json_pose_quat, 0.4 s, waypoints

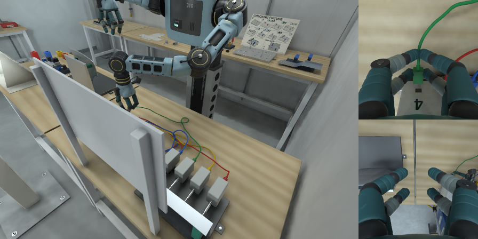R 397 -200 1148, 0 0 -100, -8 100 0, 29, tips 19 -23 131, 19 22 131, -19 23 131, -19 -23 131. L 515 10 868, -1 1 -100, -6 100 1, 0, tips 19 8 129, 19 -5 128, -19 -14 131, -19 14 131. Base. Camera 872 618 1360, -59 -50 -64, -66 75 2
{"right": {"position": [0.397, -0.200, 1.148], "rotation": [0.001, -0.039, 0.999, 0.000], "gripper": 0.029, "thumb": [0.019, -0.023, 0.131], "index": [0.019, 0.022, 0.131], "middle": [-0.019, 0.023, 0.131], "ring": [-0.019, -0.023, 0.131]}, "left": {"position": [0.515, 0.010, 0.868], "rotation": [0.003, 0.029, -1.000, -0.003], "gripper": 0.000, "thumb": [0.019, 0.008, 0.129], "index": [0.019, -0.005, 0.128], "middle": [-0.019, -0.014, 0.131], "ring": [-0.019, 0.014, 0.131]}, "base": [0.000, 0.000, 0.000]}

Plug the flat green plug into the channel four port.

{"right": {"rotation": [0.001, -0.039, 0.999, 0.001], "index": [0.019, 0.023, 0.131], "middle": [-0.019, 0.022, 0.131]}, "left": {"position": [0.517, 0.010, 0.868], "rotation": [-0.001, 0.028, -1.000, -0.001], "thumb": [0.019, -0.009, 0.120], "index": [0.019, 0.019, 0.112], "middle": [-0.019, 0.018, 0.112], "ring": [-0.019, -0.019, 0.112]}, "base": [0.000, 0.000, -0.001]}
